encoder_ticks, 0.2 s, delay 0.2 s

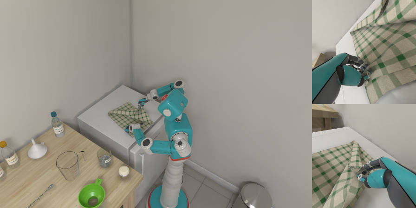R joints 67 132 -88 125 77 -21 60, 212 -389 107, 30 30 -91, 71 -71 0, 0, tips 10 29 81, 14 39 83, 3 39 82, -9 34 81, -18 35 72. L joints 69 -22 -90 56 52 -45 38, 303 -238 13, -14 -17 -98, -64 76 -4, 4, tips 11 -27 80, 14 -39 81, 3 -41 82, -8 -38 80, -18 -40 72. Torso joints 357. Camera 400 939 1322, -17 -73 -66, -98 18 5
2807,3546,1043,3474,2923,1810,2732,0,10,29,81,14,39,83,3,39,82,-9,34,81,-18,35,72,2832,1802,1026,2680,2638,1537,2482,4,11,-27,80,14,-39,81,3,-41,82,-8,-38,80,-18,-40,72,357

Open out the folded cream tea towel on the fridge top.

2806,3546,1043,3474,2924,1810,2732,0,11,34,78,14,33,80,3,37,81,-9,35,81,-18,35,72,2845,1822,1034,2727,2633,1512,2504,0,11,-29,79,14,-36,81,3,-39,82,-8,-37,80,-18,-38,72,357
